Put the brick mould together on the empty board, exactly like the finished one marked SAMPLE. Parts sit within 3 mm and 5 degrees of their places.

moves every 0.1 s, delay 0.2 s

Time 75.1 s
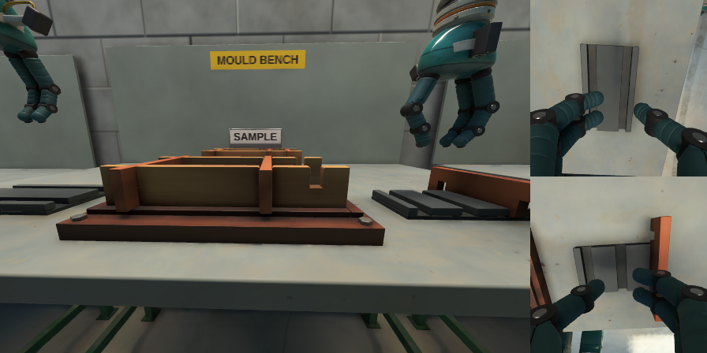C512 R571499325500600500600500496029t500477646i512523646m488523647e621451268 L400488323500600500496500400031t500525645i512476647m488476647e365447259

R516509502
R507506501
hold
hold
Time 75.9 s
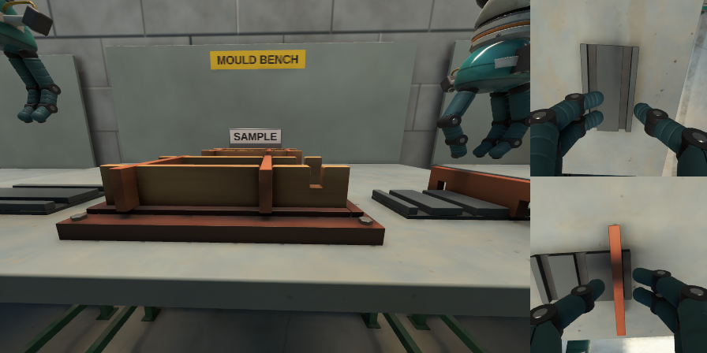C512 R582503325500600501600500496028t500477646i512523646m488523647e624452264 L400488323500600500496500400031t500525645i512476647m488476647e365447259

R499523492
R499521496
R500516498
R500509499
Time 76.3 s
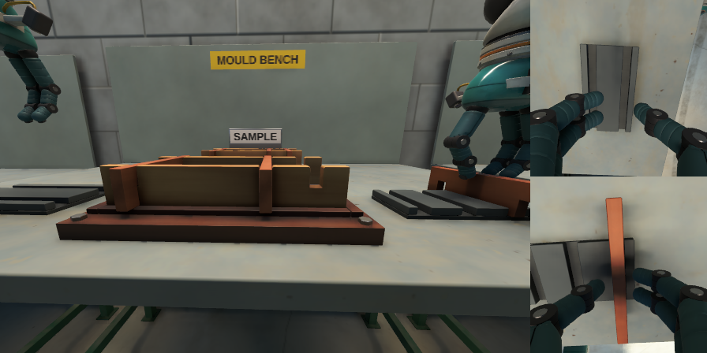C512 R581513320500600500600500496028t500477646i512523646m488523647e626454260 L400488323500600500496500400031t500525645i512476647m488476647e365447259

hold
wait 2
Rt500506500i500495500m500495500
hold
Rt500506500
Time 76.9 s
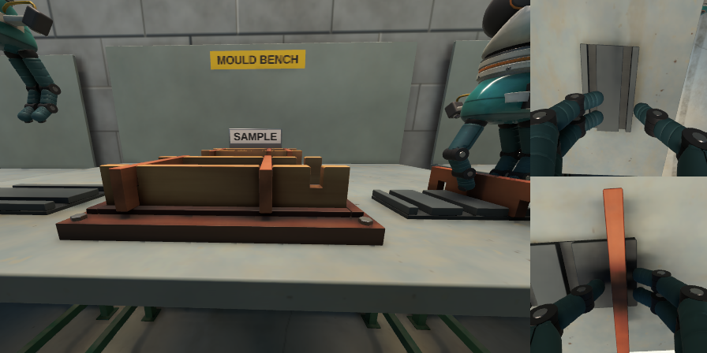C512 R581515320500600500600500496028t500477646i512522646m488522647e626455260 L400488323500600500496500400031t500525645i512476647m488476647e365447259

Rt500506500i500495500m500495500
Rt500506500i500495500m500495500
Rt500506500i500495500m500495500
Rt500506500i500495500m500495500
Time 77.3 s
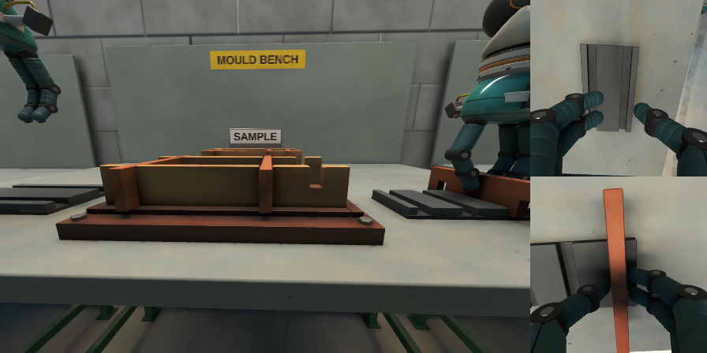C512 R581515320500600500600500496015t500484646i512517647m488517647e626455260 L400488323500600500496500400031t500525645i512476647m488476647e365447259

Rt500506497i500496498m500496498
Rt500518491i500487495m500487495
Rt500528483i500479490m500479490
Rt500530481i500477488m500476488
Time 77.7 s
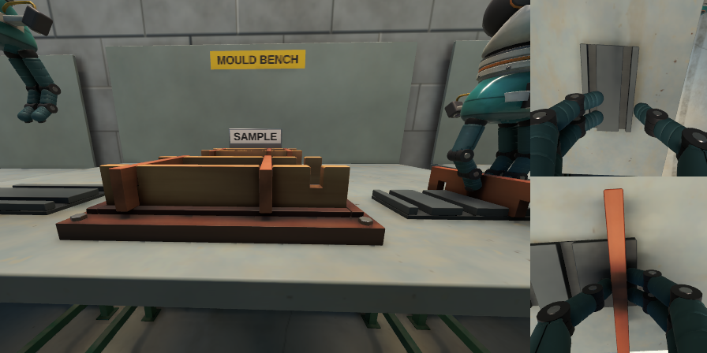C512 R581515320500600500600500496010t500487646i512514647m488515647e626455260 L400488323500600500496500400031t500525645i512476647m488476647e365447259

R500499500t500529482i500476488m500475488
R500498500t500528483
R500497500
R500494500
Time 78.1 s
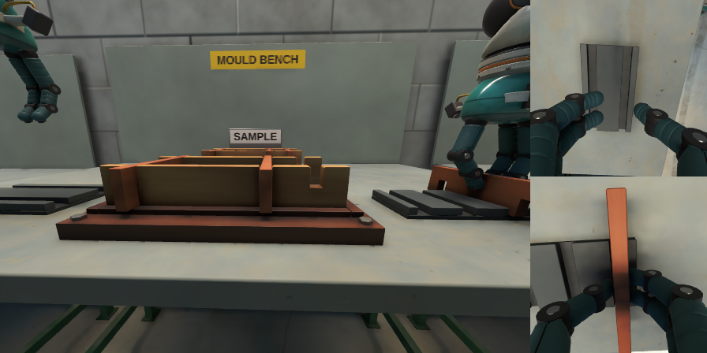C512 R581515320500600500600500496007t500489645i512514646m488514646e626455260 L400488323500600500496500400031t500525645i512476647m488476647e365447259

R500490500
R497481500e498492500
R493468500
R483461500
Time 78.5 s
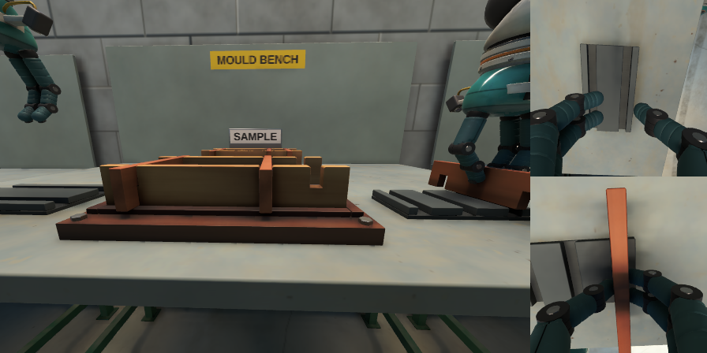C512 R581509320500600500600500496007t500489645i512514646m488514646e626453260 L400488323500600500496500400031t500525645i512476647m488476647e365447260

R469462500500499499500
R458470500
R451479500500500499500
R448488500
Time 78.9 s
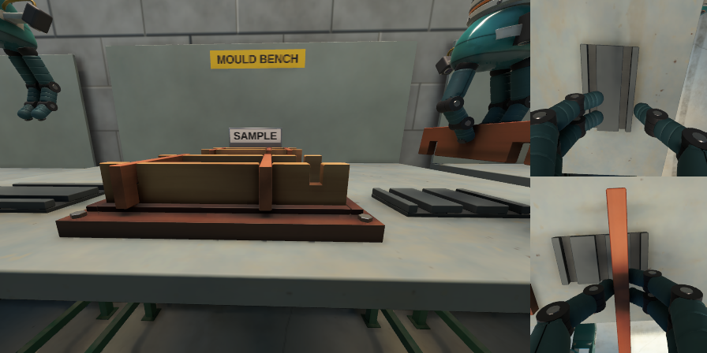C512 R569494320501600500600499497007t500489645i512514646m488514646e620449268 L400487323500600500496500400031t500525645i512476647m488476647e365447260

R447495500500500499500e470495534
R446499500e466494533
R445500500500500499500e463496532
R445501499e459498531
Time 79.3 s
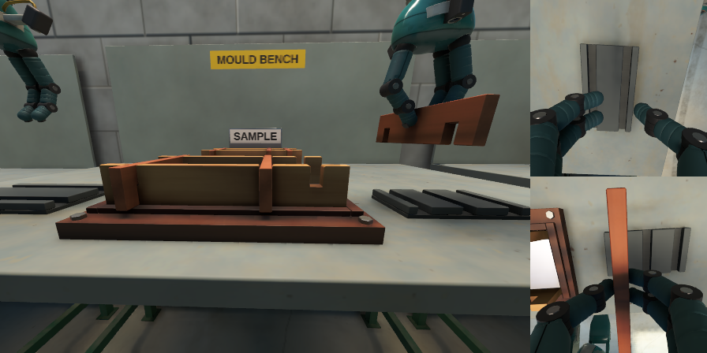C512 R546491320503600500600497497007t500489645i512514646m488514646e607448283 L400488323500600500496500400031t500525645i512476647m488476647e365447259

R446500499500500499500e458496527
R450501499
R455503500
R466505501
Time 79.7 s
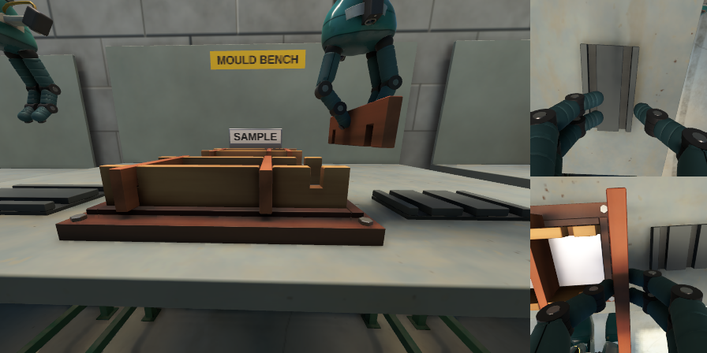C512 R525492319505600500600495497007t500489645i512514646m488514646e594447293 L400488323500600500496500400031t500525645i512476647m488476647e365447259

R479506500
R489506500
hold
hold
